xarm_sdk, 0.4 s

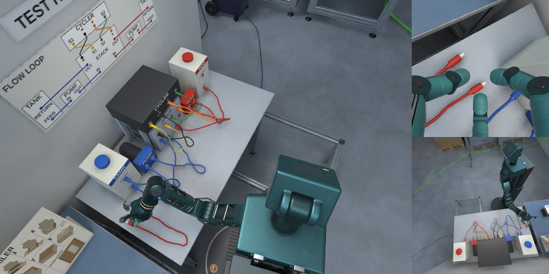R 16 561 964, -8 63 -77, 95 28 12, 29, tips 0 -23 153, 19 11 152, -19 11 153. Base. Camera -133 109 2055, 47 19 -86, 27 -96 -6
arm.set_servo_cartesian([15.9, 560.6, 964.1, 170.8, -38.8, 112.0])
arm.set_gripper_position(165)
arm.move_thumb(0.0, -23.2, 152.7)
arm.move_index(19.3, 11.1, 152.5)
arm.move_middle(-19.4, 11.2, 152.6)
base.move(0.0, 0.0, 0.0)

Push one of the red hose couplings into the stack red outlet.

arm.set_servo_cartesian([-15.7, 578.4, 910.8, 173.7, -15.1, 113.5])
arm.set_gripper_position(164)
arm.move_index(19.9, 11.3, 153.2)
arm.move_middle(-19.3, 11.5, 152.5)
